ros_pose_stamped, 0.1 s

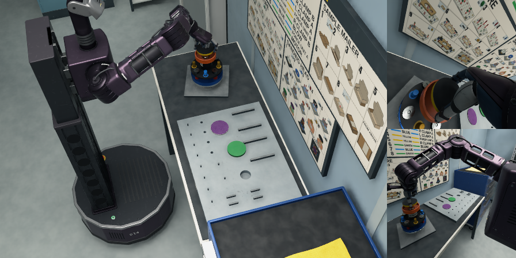R 515 81 210, 0 0 -100, 88 -47 0, 72, tips 13 -3 105, 20 82 106, 6 80 105, -8 34 49, -18 33 44. Base. Camera 131 -1399 1577, 12 61 -78, 96 -28 -7
pose: {position: {x: 0.5146, y: 0.0808, z: 0.2097}, orientation: {x: -0.858, y: -0.514, z: 0.001, w: 0.001}}
gripper: {position: 0.0716}
thumb: {thumb_x: 0.0129, thumb_y: -0.0031, thumb_z: 0.1053}
index: {index_x: 0.0199, index_y: 0.0817, index_z: 0.1064}
middle: {middle_x: 0.0056, middle_y: 0.0805, middle_z: 0.1052}
ring: {ring_x: -0.0081, ring_y: 0.0337, ring_z: 0.0494}
little: {little_x: -0.0176, little_y: 0.0330, little_z: 0.0443}
base: {forward: 0.0000, left: 0.0000, turn_left: 0.000}

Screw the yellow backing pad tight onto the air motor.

pose: {position: {x: 0.5144, y: 0.0798, z: 0.2086}, orientation: {x: -0.927, y: -0.376, z: 0.001, w: 0.002}}
gripper: {position: 0.0572}
thumb: {thumb_x: 0.0126, thumb_y: 0.0146, thumb_z: 0.1074}
index: {index_x: 0.0189, index_y: 0.0773, index_z: 0.1079}
middle: {middle_x: 0.0055, middle_y: 0.0698, middle_z: 0.1043}
ring: {ring_x: -0.0081, ring_y: 0.0342, ring_z: 0.0484}
little: {little_x: -0.0174, little_y: 0.0330, little_z: 0.0442}
